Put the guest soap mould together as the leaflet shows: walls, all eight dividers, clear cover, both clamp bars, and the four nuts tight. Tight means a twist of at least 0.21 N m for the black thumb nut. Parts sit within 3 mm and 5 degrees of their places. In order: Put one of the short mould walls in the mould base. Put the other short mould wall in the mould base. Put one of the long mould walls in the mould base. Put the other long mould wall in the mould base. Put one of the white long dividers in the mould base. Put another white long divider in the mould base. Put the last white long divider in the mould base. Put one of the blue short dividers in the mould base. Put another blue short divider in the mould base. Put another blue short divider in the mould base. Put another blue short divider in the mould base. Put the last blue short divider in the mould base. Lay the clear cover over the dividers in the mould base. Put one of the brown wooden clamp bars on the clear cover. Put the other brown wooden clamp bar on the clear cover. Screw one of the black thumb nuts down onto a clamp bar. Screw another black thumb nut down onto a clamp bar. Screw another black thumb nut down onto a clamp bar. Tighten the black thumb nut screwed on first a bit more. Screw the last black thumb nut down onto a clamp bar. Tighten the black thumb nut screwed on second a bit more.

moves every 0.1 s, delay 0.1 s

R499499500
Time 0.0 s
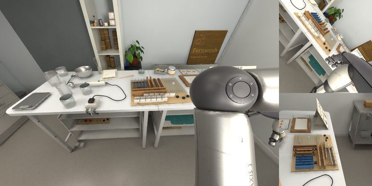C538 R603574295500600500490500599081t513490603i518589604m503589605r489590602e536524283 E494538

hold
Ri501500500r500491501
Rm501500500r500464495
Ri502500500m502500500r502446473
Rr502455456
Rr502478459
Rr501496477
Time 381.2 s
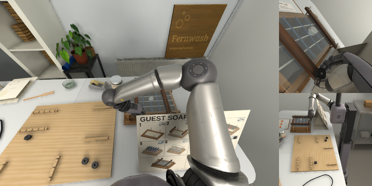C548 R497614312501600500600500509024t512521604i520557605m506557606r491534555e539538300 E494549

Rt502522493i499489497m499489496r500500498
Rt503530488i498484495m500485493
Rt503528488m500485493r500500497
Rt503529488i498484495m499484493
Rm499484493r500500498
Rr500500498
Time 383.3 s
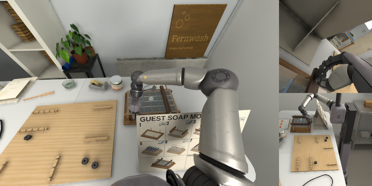C548 R497614312500600500470500405019t511523604i521554605m506555605r491535547e559547301 E494549

R499499498500555500500
R499499498500544500500
R499499498500534500500
R499499498500523500500
hold
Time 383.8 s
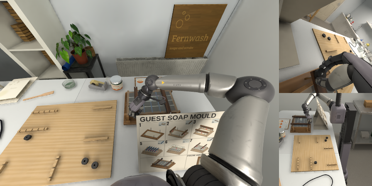C548 R497614312500600500415500448019t512523604i521554605m506555605r491536547e576548293 E494549

hold
hold
Rt507530486
hold
Rt503516495i498493498m499492497
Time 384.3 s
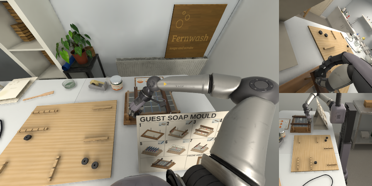C548 R497614312499600500411499454019t512523604i521554605m506555605r491536547e578547292 E494549

R499500498t499500500i500499500m500499500
R499500498501497500500t499498500i500501500m500502500
R500500499501490500500t500498500i500503500m500503500
R500500499500480500500t500498500i500504500m500504500
R499500499500470500500t500493500i500508500m500508500r500499502
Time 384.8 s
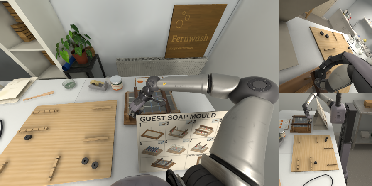C548 R497614312499600500414500448024t512520604i521556605m506558605r491536547e577547293 E494549

R498499500500460500500t500494500m500506500r500498505
R498499500500450500500t501496500i499505500r500498506
R499499499500442500500r500499505
R499499499500439500500r500499504
R499499499500438500500
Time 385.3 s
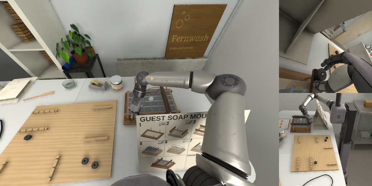C548 R497614312499600500456499410037t512515604i520563606m506564605r491534553e566551300 E494549

R498499499500438499500
R499500499500438499500
R499500499501438500500
R499499499501439500500e468488500
R499499499501439500500e468474493
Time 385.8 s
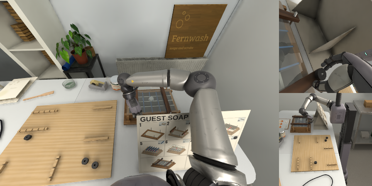C548 R498614312499600499553500415037t513514604i520563606m506564605r491533555e549552305 E494549

R499499499500438499500e469464487
R499499499500438499500
R499499499500444499500
R500499499500454500500
R500499499500468500500
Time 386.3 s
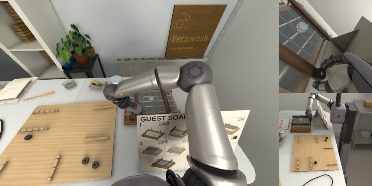C548 R497614312501600500599499488037t513514604i520563606m506564605r491533555e539541302 E494549

hold
R499499499500493500500
hold
hold
hold
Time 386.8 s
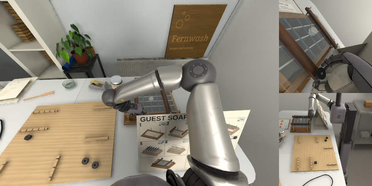C548 R497614312501600500600500510037t513514604i520563606m506564605r491533555e539539301 E494549

hold
Rt500505500i500495500m500495500
R500500499i500494500
R500501499t500505500i500494500m500494500
Rt500505500i500494500m500494500
Rt500504500i500494500m500494500
Rt500504500i500494500m500494500
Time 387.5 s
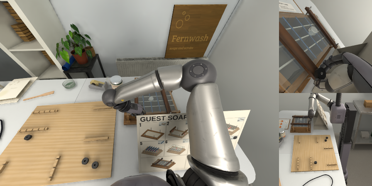C548 R497614312500600500600500509025t513520605i520557606m506558606r491533555e539539301 E494549

Rt500501500i500498500m500499500
Rt501512497i499493498m499495498
Rt502524492i498488495m499490495r500500498
Rt503531487i497483493m499486493
R499499500500502500500r500500497
R499499500500508500500t504530488i497482494m499486494
R499499500500516500500r500500498
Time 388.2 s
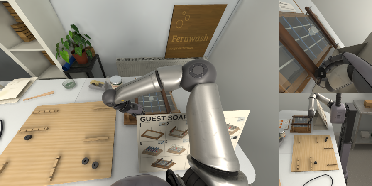C548 R497615312500600500600500509018t512523604i520554605m505554605r491533553e539539301 E494549

R499499500500527500500r500500498
R499500499500537500500
R499500499500549500500t507530487r500500498
R499500499500558500500
R500499499500563500500r500501498
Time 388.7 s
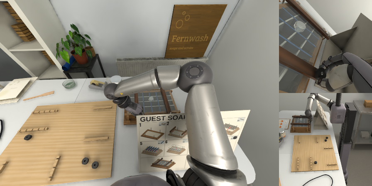C548 R497615312500600500595500468018t510523604i521554606m504553605r491533550e539542302 E494549

R500499500500565500500
R500499500500566500500
R500500499500566500500
R500500499500567500500i496482493r500501499e547511496
R500499499500566500500e555514493
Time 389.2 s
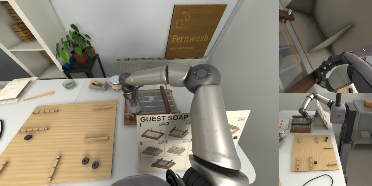C548 R497615312500600500528500404018t511523604i521554606m504553605r491534548e548544302 E494549

R501499499500566500500e560518489
R501499499500565500500
R500499499500559500500
R500499498500551501500
R500499498500539501500
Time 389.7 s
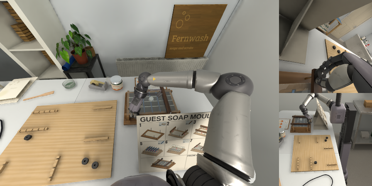C548 R497615312500600500444500417018t511523604i519554606m504553605r491535547e570548297 E494549

R500500498501529501500
R500500498501517500500
hold
hold
hold
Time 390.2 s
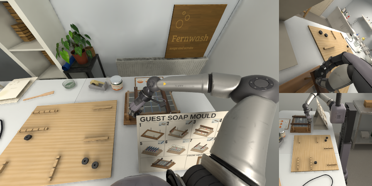C548 R497615312499600500411499454018t511523604i519554606m504553605r491535547e577545292 E494549

Rt505523492i498486495m501490496r500501500
Rt502508498i500495499m500496499r500501500
R500500498500493500500t500499500i500501500m500501500r500499500
R500500498500485499500t500498500i500502500m499502500r500499500
R500500498500473499500t500497500i499503500m500503500
R499500499501464499500t500496500i500504500m500504500
